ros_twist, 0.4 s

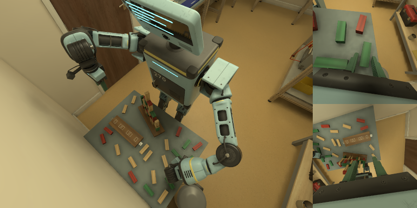R 396 -172 453, 0 0 -100, 0 -100 0, 44. L 323 370 17, -65 16 -74, 24 97 0, 38. Base. Camera 534 324 1009, -36 -34 -87, -65 76 -3

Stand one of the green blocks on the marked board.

right_twist: {linear: {x: 0.000, y: 0.000, z: 0.000}, angular: {x: 0.00, y: 0.00, z: 0.00}}
right_gripper: {position: 0.044}
left_twist: {linear: {x: 0.000, y: 0.000, z: 0.000}, angular: {x: 0.00, y: 0.00, z: 0.00}}
left_gripper: {position: 0.015}
cmd_vel: {linear: {x: 0.000, y: 0.000}, angular: {z: 0.000}}
